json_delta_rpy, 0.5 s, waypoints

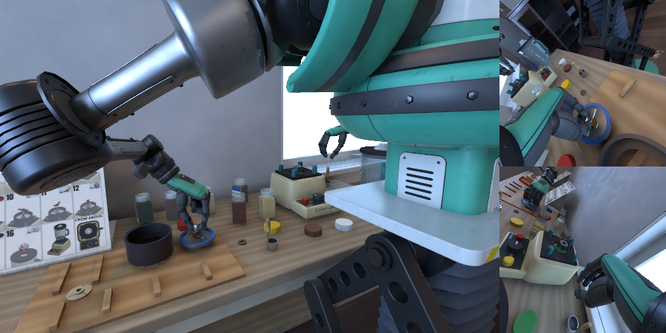R 540 -271 150, 12 24 -96, 42 87 26, 10, tips 15 35 124, 21 59 125, 4 60 125, -12 60 122, -27 62 109. L 369 288 54, 0 0 -100, 30 95 0, 2, tips 16 -35 124, 17 -59 125, 7 -45 63, -10 -42 56, -22 -41 51. Base. Camera -214 372 343, 90 -36 -24, -38 -92 -3

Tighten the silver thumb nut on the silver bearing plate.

{"right": {"position": {"x": -0.3, "y": 0.1, "z": 0.2}, "thumb": {"thumb_x": -0.1, "thumb_y": 0.0, "thumb_z": 0.0}, "index": {"index_x": 0.0, "index_y": 0.1, "index_z": -0.2}, "middle": {"middle_x": 0.0, "middle_y": -0.1, "middle_z": -0.3}, "ring": {"ring_x": 0.0, "ring_y": -0.1, "ring_z": 0.0}, "little": {"little_x": -0.1, "little_y": -0.1, "little_z": 0.0}}, "left": {"position": {"x": 0.1, "y": 0.7, "z": -0.5}, "rotation": {"roll": 0.3, "pitch": 0.1, "yaw": -6.4}, "grip": 0.00, "thumb": {"thumb_x": 1.4, "thumb_y": -9.9, "thumb_z": -3.0}, "index": {"index_x": 0.5, "index_y": 9.6, "index_z": -3.0}, "middle": {"middle_x": 0.0, "middle_y": 0.0, "middle_z": -0.1}, "ring": {"ring_x": -0.2, "ring_y": -0.3, "ring_z": -0.4}, "little": {"little_x": 0.6, "little_y": 0.5, "little_z": 0.5}}, "base": {"forward": -0.1, "left": 0.0, "turn_left": 0.0}}
